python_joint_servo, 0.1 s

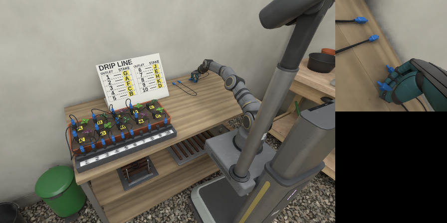R joints 17 72 28 30 -17 43 -27, 733 -72 844, 8 -11 -99, 96 28 4, 14, tips 12 24 105, 18 51 105, 4 51 105. Torso joints 466. Base. Camera -341 631 1544, 71 -31 -63, -40 -92 0
arm.servo_j([0.299, 1.251, 0.493, 0.522, -0.295, 0.744, -0.468])
arm.gripper.move(0.014)
arm.move_thumb(0.012, 0.024, 0.105)
arm.move_index(0.018, 0.051, 0.105)
arm.move_middle(0.004, 0.051, 0.105)
torso.move(0.466)
base.move(0.000, 0.000, 0.000)

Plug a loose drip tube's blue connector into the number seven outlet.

arm.servo_j([0.298, 1.254, 0.493, 0.520, -0.295, 0.743, -0.469])
arm.gripper.move(0.000)
arm.move_thumb(0.012, 0.030, 0.105)
arm.move_index(0.018, 0.046, 0.105)
arm.move_middle(0.004, 0.046, 0.105)
